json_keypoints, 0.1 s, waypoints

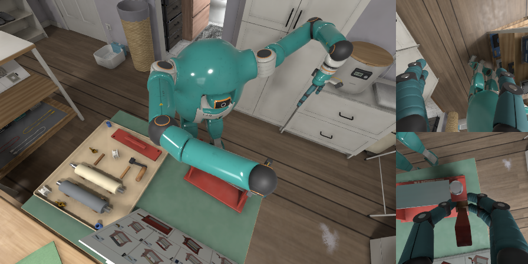R 556 -12 144, -23 29 -93, 77 64 1, 18, tips 0 -19 145, 12 16 146, -12 17 146. L 240 420 182, 0 0 -100, 42 -91 0, 126, tips 0 75 145, 12 -74 147, -12 -74 147. Base. Camera 725 -290 782, -55 19 -81, 27 96 5
{"right": {"points": [583.0, -46.9, 255.9, 541.1, -24.2, 144.2, 570.3, 0.1, 144.6], "thumb": [0.0, -18.6, 145.4], "index": [11.5, 15.7, 145.6], "middle": [-11.5, 17.1, 145.6]}, "left": {"points": [239.7, 420.4, 302.2, 270.8, 354.0, 182.4, 208.8, 486.3, 182.0], "thumb": [0.0, 75.1, 145.4], "index": [11.5, -74.1, 146.5], "middle": [-11.5, -74.1, 146.5]}, "base": [0.0, 0.0, 0.000]}

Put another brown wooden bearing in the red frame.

{"right": {"points": [582.0, -46.7, 245.4, 545.6, -20.0, 133.6, 564.0, -4.6, 133.8], "thumb": [0.0, -4.0, 139.7], "index": [11.5, 4.5, 142.0], "middle": [-11.5, 5.6, 141.6]}, "left": {"points": [240.3, 420.1, 302.0, 270.7, 353.9, 182.0, 209.2, 486.4, 182.1]}}
